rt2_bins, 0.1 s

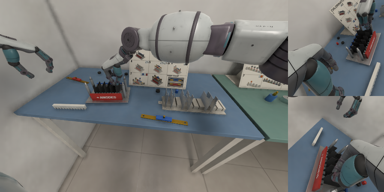R 626 353 123, 6 6 -100, -15 99 5, 0, tips 21 51 152, 25 66 154, 9 56 78. L 470 662 205, 0 0 -100, -97 26 0, 50, tips 22 -23 153, 30 -93 154, 6 -93 154. Camera 256 32 418, 71 28 -65, 37 -93 0

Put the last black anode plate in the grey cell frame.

0 128 129 127 128 128 128 255 128 128 128 128 128 128 128 128 128 128 128 128 128 128 128 147 128 128 128 128 128 128 128 128 128
